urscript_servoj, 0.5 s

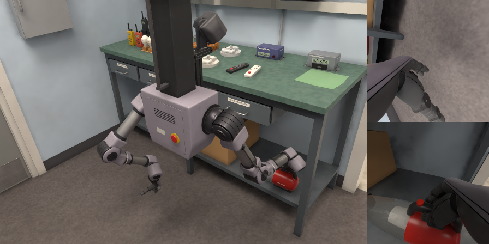R joints 21 8 62 44 -50 -9, 586 -234 330, 0 51 -86, 100 0 0, 6, tips 15 34 123, 22 59 125, 5 50 124, -11 50 120, -30 55 109. L joints -55 14 109 157 54 -165, -18 328 246, -50 46 -73, -85 -11 51, 96, tips 15 12 123, 26 -105 124, 5 -106 125, -16 -106 122, -40 -102 103. Torso joints 79. Base. Camera -727 -780 1486, 59 62 -51, 69 -72 -8
servoj([0.3611, 0.1441, 1.0878, 0.7690, -0.8660, -0.1599]) # right
rq_move(239) # right
set_thumb([0.015, 0.034, 0.123]) # right
set_index([0.022, 0.059, 0.125]) # right
set_middle([0.005, 0.050, 0.124]) # right
set_ring([-0.011, 0.050, 0.120]) # right
set_little([-0.030, 0.055, 0.109]) # right
servoj([-0.9515, 0.2471, 1.9000, 2.7376, 0.9437, -2.8813]) # left
rq_move(0) # left
set_thumb([0.015, 0.012, 0.123]) # left
set_index([0.026, -0.105, 0.124]) # left
set_middle([0.005, -0.106, 0.125]) # left
set_ring([-0.016, -0.106, 0.122]) # left
set_little([-0.040, -0.102, 0.103]) # left
set_torso([0.079])
set_base([0.000, 0.000, 0.0000])

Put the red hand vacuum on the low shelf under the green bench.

servoj([0.3641, 0.1440, 1.0824, 0.7721, -0.8648, -0.1623]) # right
rq_move(231) # right
set_thumb([0.015, 0.032, 0.123]) # right
set_index([0.022, 0.061, 0.125]) # right
set_middle([0.005, 0.051, 0.124]) # right
set_ring([-0.011, 0.052, 0.120]) # right
set_little([-0.030, 0.057, 0.109]) # right
servoj([-0.9501, 0.2474, 1.8994, 2.7382, 0.9442, -2.8818]) # left
set_base([0.000, 0.000, -0.0001])
